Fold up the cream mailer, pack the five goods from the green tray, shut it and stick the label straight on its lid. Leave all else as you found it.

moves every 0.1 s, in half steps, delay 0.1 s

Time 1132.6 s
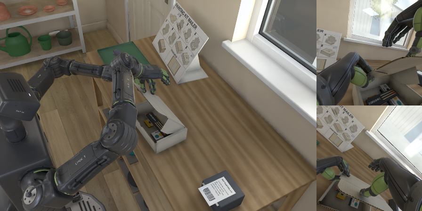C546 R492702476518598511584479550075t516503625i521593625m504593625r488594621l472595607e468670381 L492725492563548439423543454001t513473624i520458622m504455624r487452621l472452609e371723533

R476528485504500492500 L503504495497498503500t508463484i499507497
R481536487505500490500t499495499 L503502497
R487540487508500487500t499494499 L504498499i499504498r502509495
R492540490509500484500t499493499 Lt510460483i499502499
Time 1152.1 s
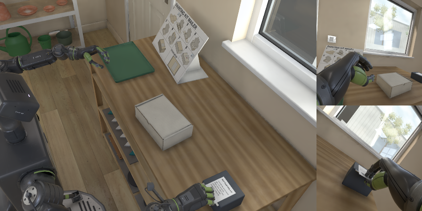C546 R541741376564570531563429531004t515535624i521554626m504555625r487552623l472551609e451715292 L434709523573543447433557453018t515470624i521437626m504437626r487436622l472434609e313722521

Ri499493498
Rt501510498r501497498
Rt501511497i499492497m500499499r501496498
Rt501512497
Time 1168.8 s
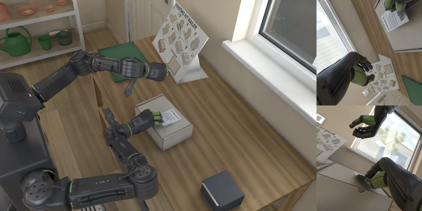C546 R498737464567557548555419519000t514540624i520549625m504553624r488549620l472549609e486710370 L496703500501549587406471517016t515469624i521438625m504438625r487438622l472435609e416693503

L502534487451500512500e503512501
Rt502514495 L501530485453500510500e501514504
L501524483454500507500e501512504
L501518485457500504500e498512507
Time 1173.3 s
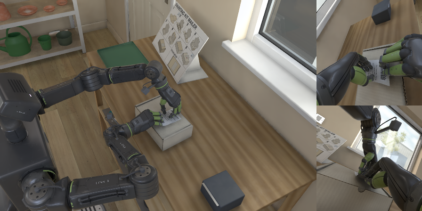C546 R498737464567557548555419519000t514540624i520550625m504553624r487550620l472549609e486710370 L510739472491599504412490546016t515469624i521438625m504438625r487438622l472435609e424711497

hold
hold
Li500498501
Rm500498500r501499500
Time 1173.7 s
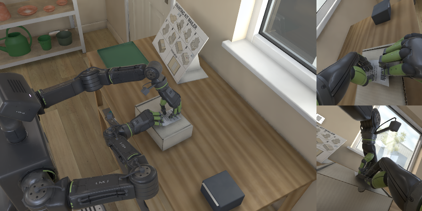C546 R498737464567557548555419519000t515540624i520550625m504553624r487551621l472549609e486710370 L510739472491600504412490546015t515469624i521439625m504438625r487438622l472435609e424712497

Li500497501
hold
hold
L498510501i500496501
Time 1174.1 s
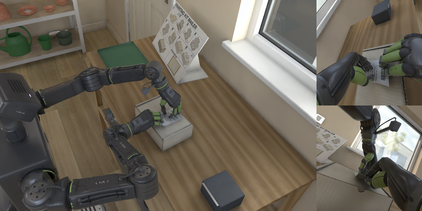C546 R498737464567557548555419519000t515540624i520550625m504553625r488551621l472549609e486710370 L510739472491600504412490546015t515469624i521440625m504438625r487438622l472435609e424712497

L498512501
L498512501
Li500495502
Li500494502
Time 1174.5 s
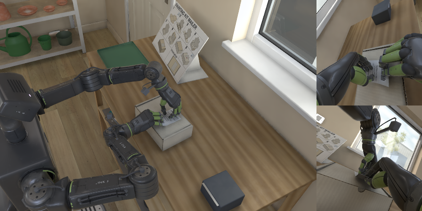C546 R498737464567557548555419519000t515540624i520550625m504553625r488551621l472549609e486710370 L510739472492600504412491546015t515469624i521440624m504438625r487438622l472435609e424712497

Ri500490496r500497499
Li500493502
Li500492503m500499501
Rt501510497i499493497m500499499r501498499
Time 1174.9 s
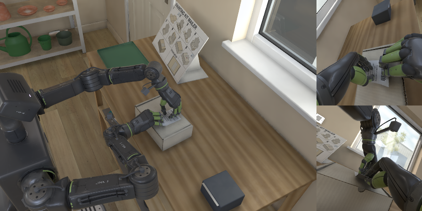C546 R498737464567557548555419519000t515540624i521550625m504553625r487551621l472549609e486710370 L510739472492600503412491546014t515469624i521441625m504438625r487438622l472435609e424712497

R497494499t500504499i499498499r500499500 Li500491503
R496490499t500499500i500501500m500501500r500501500l500501500 Li500490502
R490488495t500497499i500503500m500504500r500504500l500504500
R484488489t500495499i500506500m500506500r500506500l500505500 Li500489502
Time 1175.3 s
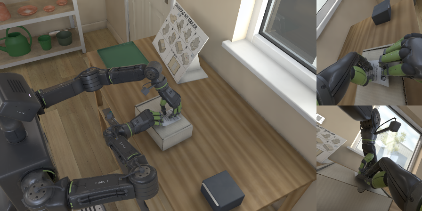C546 R498736464567557548555419519000t514537625i521550625m504553624r487551621l472549609e486710370 L510739472492600503412491546014t515469624i521441625m504438626r487438622l472435609e424712497

R473488484t501492499i500514501m500508500r500509500l500514500
R467488477t501493500i500510500m500506501r500508500 Li500490502m500499500
R463480464497498503500t502494500r500506500
R464470449492498509500l500504500e502474461 L497510505
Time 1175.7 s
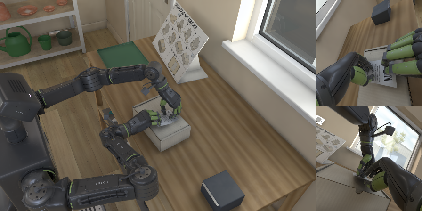C546 R493735460567557548555419519017t515529624i521561625m503561625r487561621l472562609e486709367 L510739472491600503412491546015t515469624i521439625m504439625r487438622l472435609e424712497

R473466437486496515500e499458439 L497494505i500489502
R483468432478496522500 L497476505
R492472437475496525500 L498462501
R495476447475494527500t499501500 L492460496i500505499
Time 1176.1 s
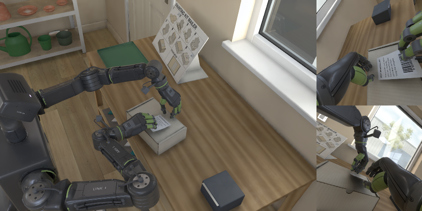C546 R489730448560568543563427528020t516527624i521562625m503562625r487562621l472565609e486703357 L510737473491599504412490546020t515469624i521430627m504438625r487438622l472435609e424711496

R497480453474494528500 L471472484i500508498
R500480456473494526500t499502500e482468439 L451486472i500508498
R501480458473494526500e480470448 L442498467
R500482462477496525500t500502500e483478455 L442508467i500502500
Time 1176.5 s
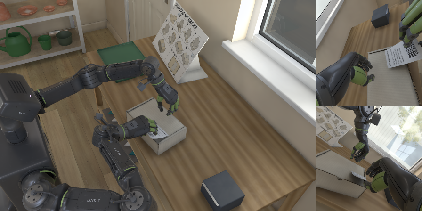C546 R488725435541587528574451545018t515528624i521562625m503562625r487563621l472565609e482694339 L503732468491599504412490546017t515469624i521437625m504437625r487438622l472435609e421710502

R498488475486498515500 L460518475
L482526489e488516515
R500498500498500501500 L495524497e492506509
L497522499e499512503
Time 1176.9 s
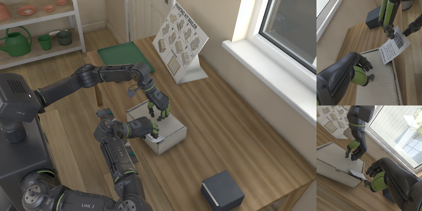C546 R488724431532593521578462550017t515530624i521562625m503562625r487563621l472565609e480693336 L496736464491599504412490545016t515469624i521438625m504437625r487438622l472435609e418713506

L498522501e497516503
Rt499500501 L496524499
L496514501
L496510501
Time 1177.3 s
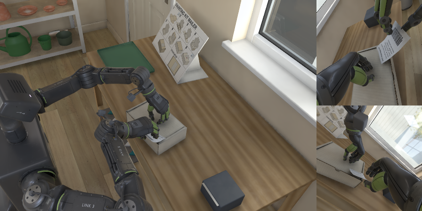C546 R488724431532593521578462550017t515530625i521562625m503562625r487563621l472565609e480693336 L496740464492600504411491545015t515469624i521439625m504438625r487438622l472435609e417716507

L496494501
L497474503i501499501
L498458501
Rt501500499 L497456499
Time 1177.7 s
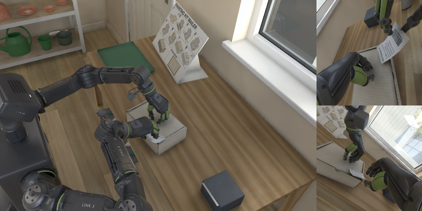C546 R488724431531593520578463550017t514530625i521562625m503562625r487563621l472565609e480693336 L496738464491599504412490546016t515469624i521438625m504438625r487438622l472435609e418714506

L497472499
hold
L498498501
hold
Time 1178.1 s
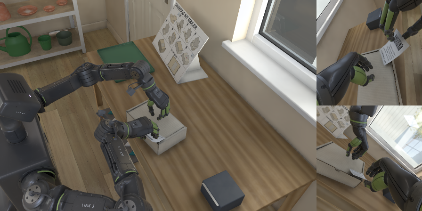C546 R488724431532593521578462550017t515530624i521562625m503562625r487563621l472565609e480693336 L496732464491599504412490546016t515469624i522438626m504437625r487438622l472435609e418711505

hold
hold
R496498501
R494498502
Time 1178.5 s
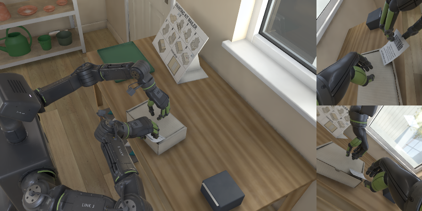C546 R488724431532593520578462550017t515530624i521562625m503562625r487563621l472565609e480693336 L496732464491599504412490546016t515469624i522438626m504437625r487438622l472435609e419711505

hold
hold
hold
R509486470487500519500t499485500i500513500m501514500r500511500l500512500 L469472527501476497500t500512500i499488499m500488500r500490500l500489500
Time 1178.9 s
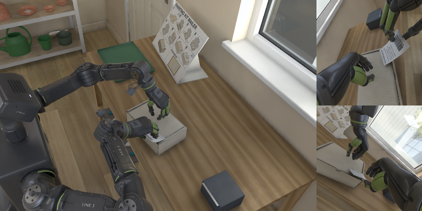C546 R488724431532593520578462550017t515530624i521562625m503562625r487563621l472565609e480693336 L496732464491599504412490546016t515469624i522438626m504437625r487438622l472435609e419711505

R518474439477500537500t500469499i500525500m501526500r500525500l500524500 L438450555500452494500t500524500i499476499m500481500r500476500l498478500
R516468427474500542500t500454496i500535500m500532500r500528502l498528498 L416452558499444492500t500534500i500466500m500467500r500465500l499470497
R513472432475500538500t501458493i500530500m500533500r500533500l500525494 L404468547500444494500t500533499i500467499m500470501r501468500l500476495
R509482459483500525500t502472493r500523499l501515494 L398480541501444496500t500523498m500475499r500478499l502485495
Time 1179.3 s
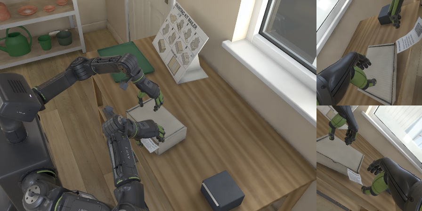C546 R490720420511599507583487554067t515502624i521585626m504585626r487584622l471587610e477692329 L486725472494600502402493519057t515489625i521416626m504419626r487416623l471414610e409709515

R502494487t504487495i500508499l502509495 L394486538501446496500m500487499r500489499l501491495e425484548
Rt502497498i500504499l500506497 L390486537501446496500l500493496
R496498501500500500500t500502501 L388484536501444497500e427470533
R498498501t500505503 L391482533501444497500l500499499e422448524
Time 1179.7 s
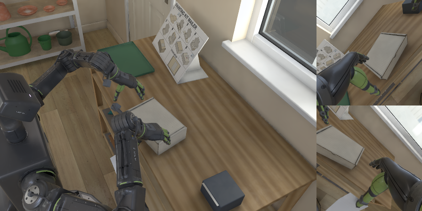C546 R491719414500600500584500554096t518475617i521605624m504606626r487607621l472602604e476692327 L460721481499600500404499473096t515512623i521395624m504394625r487394622l472397603e388704527

Rt501507504 L401482527499450496500e421442516
Rt501508503 L438488517499468498500e448462509
Rt498508503 L479496505l500499500
Rt497507502
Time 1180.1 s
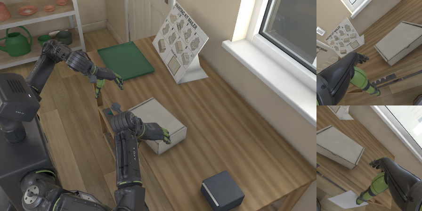C546 R491718414499600500584500554096t519483621i521606624m504606626r487607621l472604603e477691327 L443719486502600500416502445096t515512623i521395624m504394625r487393622l472397602e377696529

Rt497505501
Rt498504501
hold
Rt499502500
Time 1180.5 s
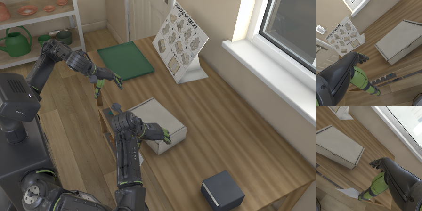C546 R491719414499600500584501554096t515489623i521606624m504606626r487607621l472604603e477691327 L444719486501600500416501445096t515512623i521395624m504394625r487393622l472395602e377696529

hold
hold
Rt500501500
hold
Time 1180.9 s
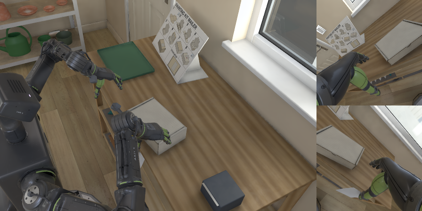C546 R491719414499600500584501554096t515491623i521606624m504606626r487607621l472604603e477691327 L444719486501600500416501445096t515512623i521395624m504394625r487393622l472395602e377696529

Rt501501500
hold
Rt501500500
Rt501500500
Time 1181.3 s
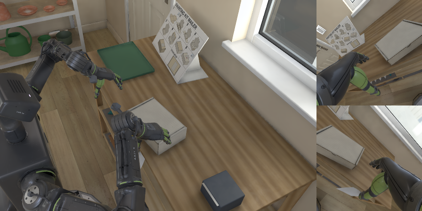C546 R491718414499600500584501554096t515492623i521606624m504606626r487607621l472604603e477691327 L444719486501600500416501446096t515512623i521395624m504394625r487393622l472395602e377696529

hold
hold
hold
hold
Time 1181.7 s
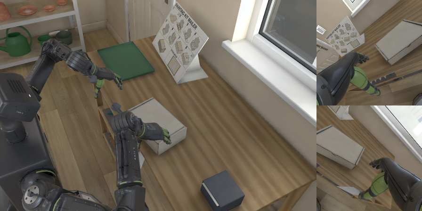C546 R491718414499600500584501554096t516492623i521606624m504606626r487607621l472604603e477691327 L444719486501600500416501446096t515512623i521395624m504394625r487393622l472395602e377696529

hold
hold
hold
hold
hold
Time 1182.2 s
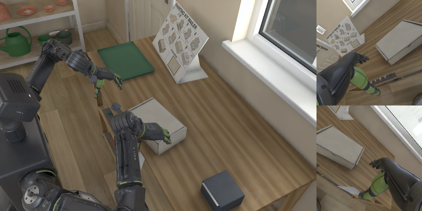C546 R491718414499600500584501554096t516492623i521606624m504606626r487607621l472604603e477691327 L444719486501600500416501446096t515512623i521395624m504394625r487393622l472395602e377696529

hold
Rt500501500
hold
hold
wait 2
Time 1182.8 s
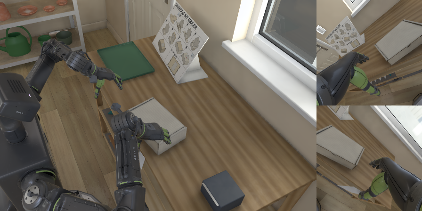C546 R491718414499600500584501554096t516493623i521606624m504606626r487607621l472604603e477691327 L444719486501600500416501446096t515512623i521395624m504394625r487393622l472395602e377696529

hold
hold
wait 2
Rt499500500
hold
